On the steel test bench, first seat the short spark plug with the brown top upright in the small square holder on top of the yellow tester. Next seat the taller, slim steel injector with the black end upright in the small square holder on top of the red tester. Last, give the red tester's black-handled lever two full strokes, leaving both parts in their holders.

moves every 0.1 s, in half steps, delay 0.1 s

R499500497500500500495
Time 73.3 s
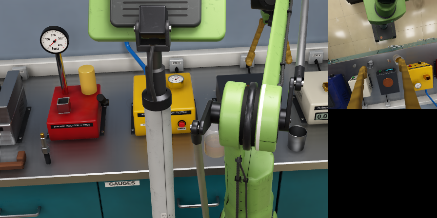C536 R568700576501600499400501497096e533643436

R499512502
R495532511500500500485
R491558523
R487582529502500501484
R484598534
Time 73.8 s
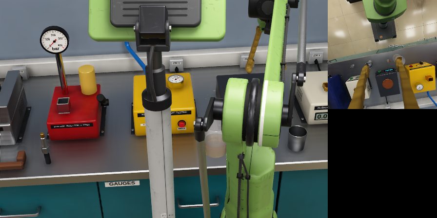C536 R566714582501600500400501497073e535642439

R484600537502500501486
R484600537
R484600537502500501484
R482600536
R485600536502500501487
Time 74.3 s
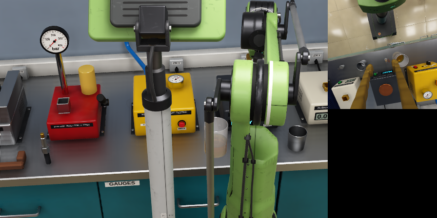C536 R561742593501600500400501497051e540639452

R486600531
R489602526
R493604519
R495604511
R497588505
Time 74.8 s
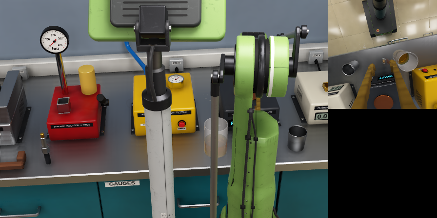C536 R559767598500600500400500497045e543637472

R497564501
R499536497
hold
R501500498
hold
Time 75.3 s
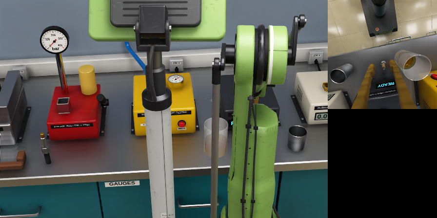C536 R559777599500600500400500497045e544637479

hold
hold
R500496496
R500494496
hold
hold
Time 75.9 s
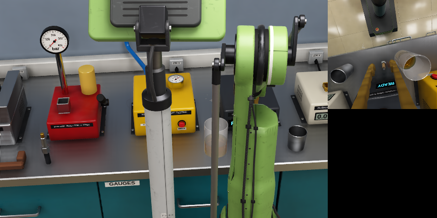C536 R559777599500600500400500497045e544637479

R502500501
R501514514
R499530528499498502490
R498542527
R498548515500500500481
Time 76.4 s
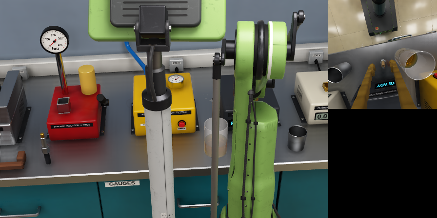C536 R559784603500600500400500496040e545638488

R500546504
R502538501
R501522498
hold
hold
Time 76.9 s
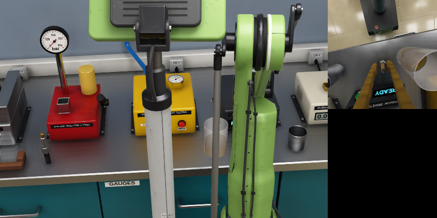C536 R558791604500600500400500496026e546639496

R501496498500500500474
hold
hold
hold
hold
hold
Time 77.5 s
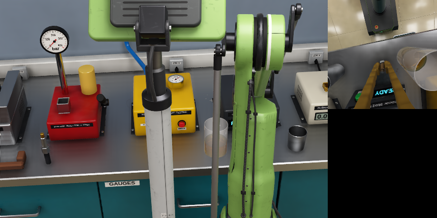C536 R559791604500600500400500496010e546639496

hold
hold
hold
hold
R499474497
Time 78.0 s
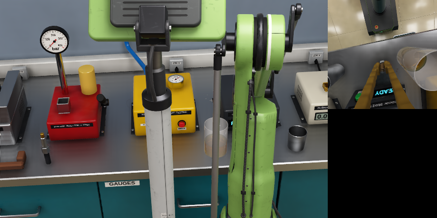C536 R559791604500600500400500496010e546639496

R499446497
R499416497
R501400498
R501390498
R499388497
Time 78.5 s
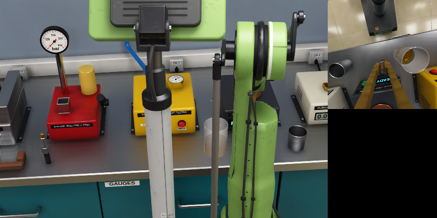C536 R559767604500600500400500496010e544637480

R489388503
R474396512
R448418527
R424446540
R409474549
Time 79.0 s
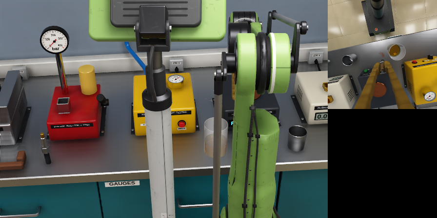C536 R546747611501600500400501496010e543637472

R403492551
R402500552
R399502553
R399502553
R400504551
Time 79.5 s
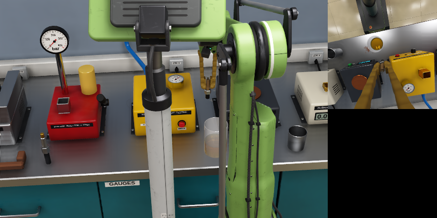C536 R521747626501600500400501496010e541638487

R400504551
R401502554
R401502554
R402502552
R403504551
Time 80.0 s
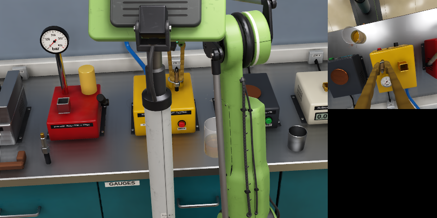C536 R498748639501600500400501496010e534641505

R407502548
R425502538
R448500527
R474498512
hold
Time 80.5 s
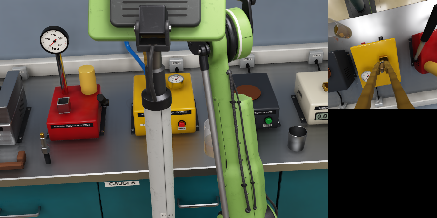C536 R481749648500600500400500496010e528645516

hold
hold
R499512502
R499526506
R499534506
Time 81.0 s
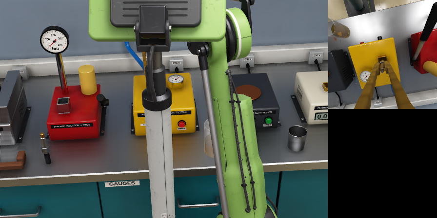C536 R481752649500600500400500496010e527646517

R500536500
R499532497
R499526497
R499516497
R499510497
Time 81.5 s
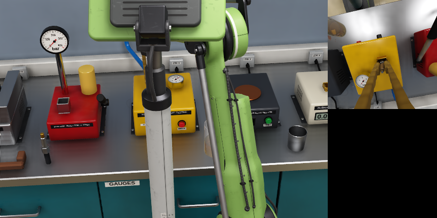C536 R481760649500600500400500496010e526647520

hold
R501500498
hold
hold
R501500498500500500526
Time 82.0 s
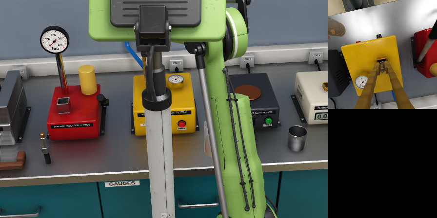C536 R481760649500600500400500496010e526647520

hold
hold
R499498497
hold
hold
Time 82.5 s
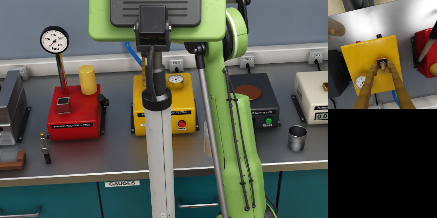C536 R481761649500600500400500496036e526647520

hold
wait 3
R499474497
R499446497500500500503
R499416497500500500503
R494402494
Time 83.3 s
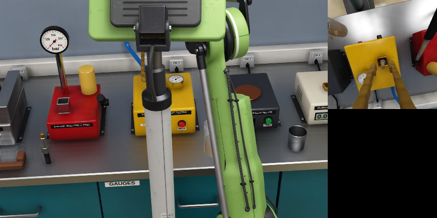C536 R481751649500600500400500496039e527646518

R469410478
R441432462
R418466450
R409492442500500500503
R402504438
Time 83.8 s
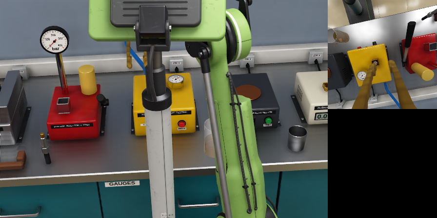C536 R465737640500600500400500496039e525644510

R401506439499500502505
R403506440
R403506440
R403508440
R404508439
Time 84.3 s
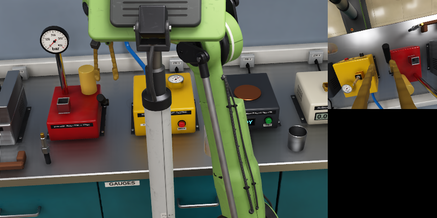C536 R437740623500600501400500496044e519644508

R404506439
R404504439499500502504
R406506440
R405508441499500502505
R405508441
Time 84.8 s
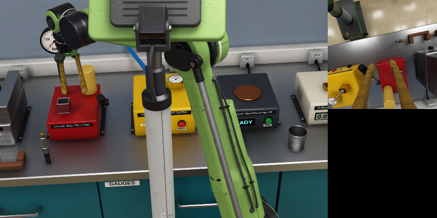C536 R414742610500600501400500496049e510646507

R406512440
R412530444
R423554450
R444578465
R469590478
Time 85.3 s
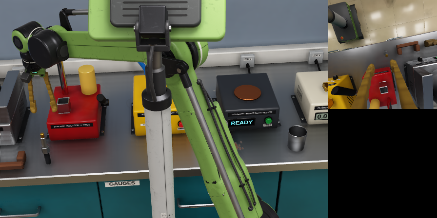C536 R393753597500600501400500496049e499650508

R487578490
R496554495
R499526497
R501508498
hold
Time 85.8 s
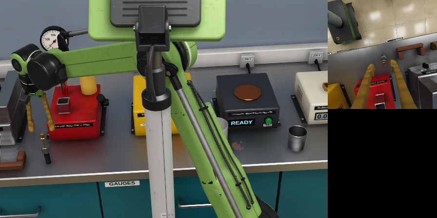C536 R391766596500600500400500496049e495652511

hold
R496518500
R493540500500500500491
R493554500
R496552500500500500483
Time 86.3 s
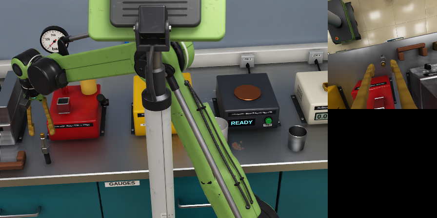C536 R390773597500600500400500496049e492654513

R499548497
R499540497
R499524497
hold
hold
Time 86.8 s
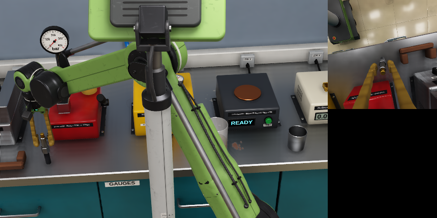C536 R390782597500600500400500496032e489657515

R501496498500500500468
hold
hold
hold
hold
hold
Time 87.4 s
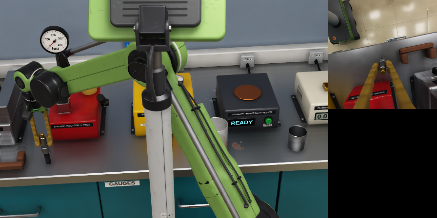C536 R390782597499600500400499496018e490657515

hold
hold
hold
hold
R499476497
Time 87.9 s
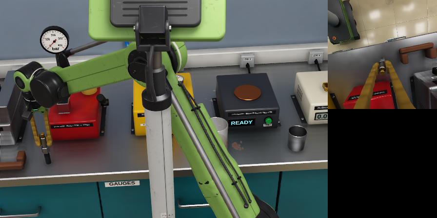C536 R390782597500600500400500496017e490657515

R499450497
R502418497
R501398498
R500388500
R501390506
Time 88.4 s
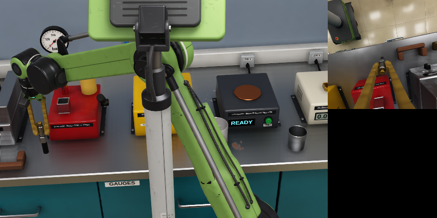C536 R390764597500600500400500496017e495652511

R507400528
R512416552
R516446578
R521476595
R523494603
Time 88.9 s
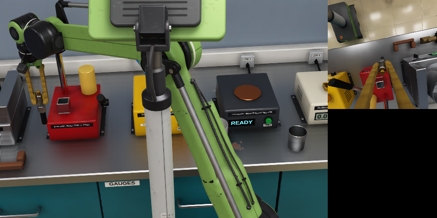C536 R393743613500600499400500496017e497654516

R522502605
R522504602
R522504598
R518502577
R512502552503500499500
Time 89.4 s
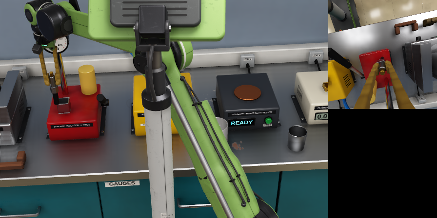C536 R399745637500600499400500496017e492662530

R504498524
R501496506
hold
hold
hold
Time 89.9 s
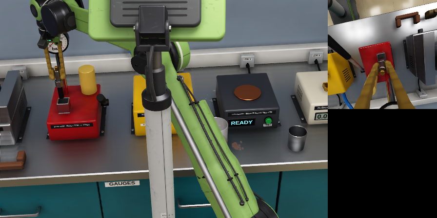C536 R400745643500600500400500496017e492664532

hold
R498496496
hold
hold
hold
R505510496
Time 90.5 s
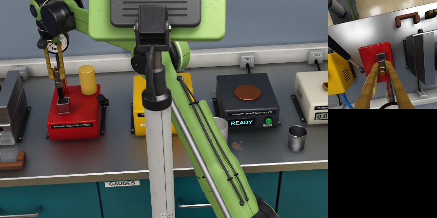C536 R399745642500600500400500496017e492664532

R508526495
R507536497
R501538498
R499534497
R499526497
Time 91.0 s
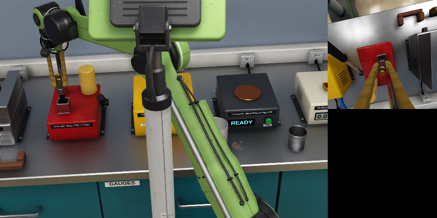C536 R401756642500600500400500496017e492664533

R501518498
R501512498
R499506497
hold
R499498497
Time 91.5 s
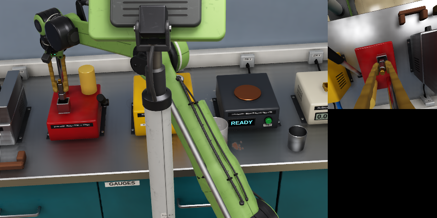C536 R401758642500600500400500496017e491665533

hold
R499500497500500500525
hold
hold
hold
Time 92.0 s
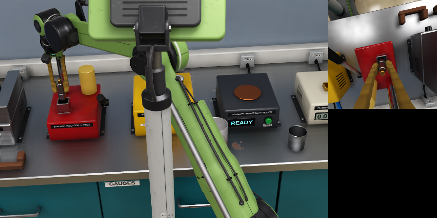C536 R401759642500600500400500496030e491665533

hold
hold
hold
hold
R501476491
R503452480500500500505
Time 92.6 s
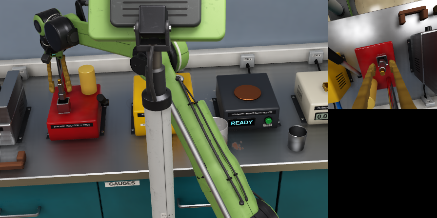C536 R401757642500600500400500496042e491664533

R509428470
R522420464497500501508
R553436464488500500500
R584462467479500499503
R599486472475500499500
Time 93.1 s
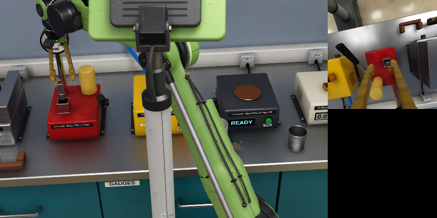C536 R411742634500600493400500496053e500657526

R606496473472500499503
R604504472472500499500
R596514474473498498500
R573528472480498497500
R546544474488500497496
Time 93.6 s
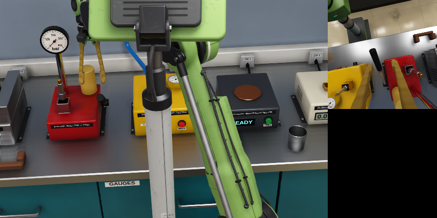C536 R435744627500596472400499496056e510653525

R525554475
R509558477499500497494
R503552480
R501540484
R501522491
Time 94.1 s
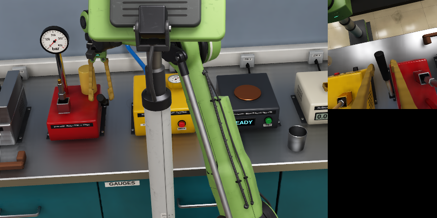C536 R439759622501595470400500496050e510653525

hold
hold
R499498497500500500460
R499498497500500500460
R499498497500500500460
R501498498500500500460
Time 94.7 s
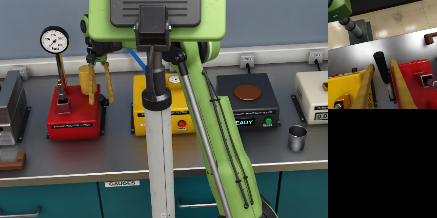C536 R438759622501595469400500496044e510653525

R501498498500500500461
hold
hold
hold
hold
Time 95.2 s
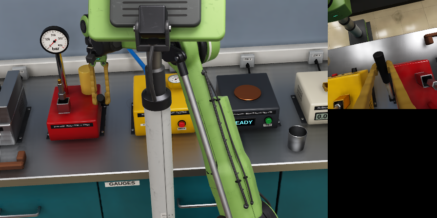C536 R438759622501595469400500496023e510653525

hold
hold
hold
R502518485514500499500
R503542472529500502500
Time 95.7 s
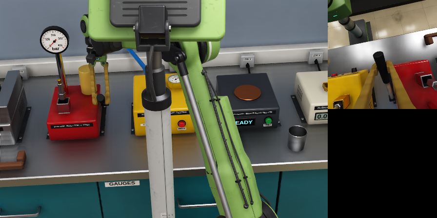C536 R438762620501597476400500495023e510652523

R503562464538502502500
R504572467539502501500
R503580472539502501500
R503584476537502501500
R504586486535502500500
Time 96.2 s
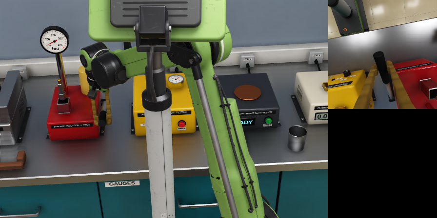C536 R438782613498599513400499495023e515645509

R502584492536504499500
R503572499536504499500
R503556502529504499500
R503532502516504501500
hold
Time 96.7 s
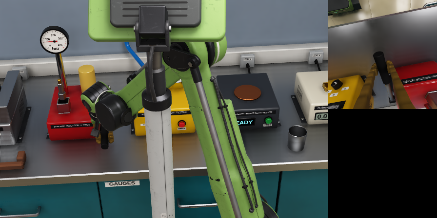C536 R438793613497592538400499494023e511646508

R503516499
hold
R503512499497504498500
R504492498486504496500
R503468495474502496500
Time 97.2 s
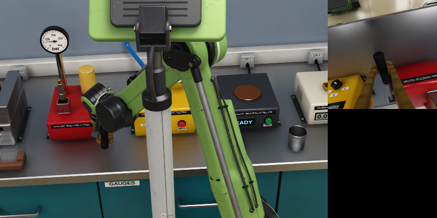C536 R438793613497594534400499495023e512646508

R503440499464502497500
R502428504463502496500
R503424511463504496500
R502424515463504496500
R502426523464504497500
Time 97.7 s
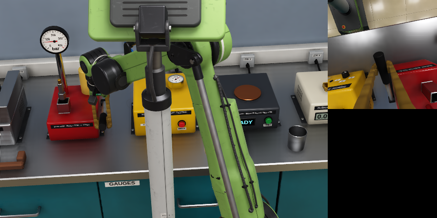C536 R438772615500600495400500494022e514646512

R500430526464504497500
R501442524469504497500
R502456520473504498500
R502472513482504498500
R502488504492504498500
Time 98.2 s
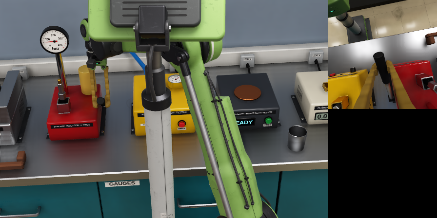C536 R438760621501596471400499495022e510652524

R503514488508504498500
R503538476524504499500
R504558467535504500500
R504570467538504500500
R503576472538504500500
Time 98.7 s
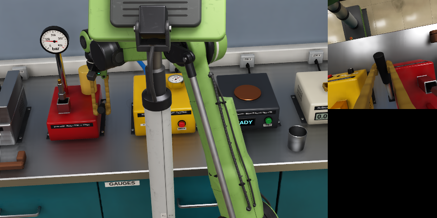C536 R438771616500600493400499495022e514647514

R504580479538504500500
R504582486538502500500
R502580492535502500500
R503568499531502500500
R503554502526504500500
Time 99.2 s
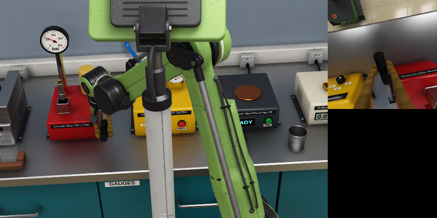C536 R438791612498595531400499495023e513645508

R503536502519504500500
R503518502
R503488499489504498500
R504462498473502498500
R503438499463502496500
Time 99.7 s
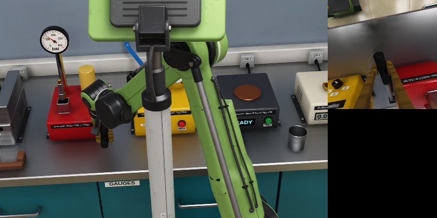C536 R438789612498596528400499494023e513645508

R503428507461504495500
R502424513463504496500
R502424520463504496500
R501424524464504497500
R501428529464504497500
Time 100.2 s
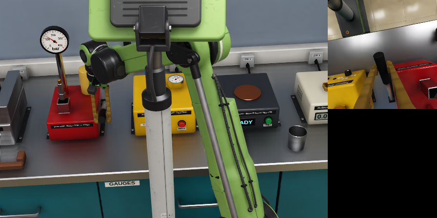C536 R438769616500600490400500494022e513647515

R502442527466504498500
R502456523471504498500
R503476511483502497500
hold
R504498498499502497500
